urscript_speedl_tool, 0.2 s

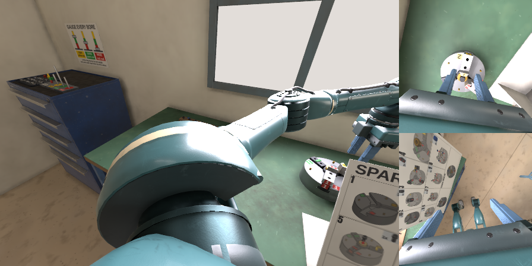R 451 156 -81, 0 100 0, 18 0 -98, 110. L 506 343 384, 0 100 0, -21 0 -98, 42. Base. Head 80 34. Camera 488, 0 56 83, 100 0 0

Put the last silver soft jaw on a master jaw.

speedl(in_tool([0.000, 0.000, 0.000, 0.00, 0.00, 0.00]), a=5) # right
rq_move(0) # right
speedl(in_tool([-0.233, -0.049, -0.041, 0.01, 0.01, -0.48]), a=5) # left
rq_move(158) # left
set_base([0.000, 0.000, 0.00])
set_head([0.00, 0.00])
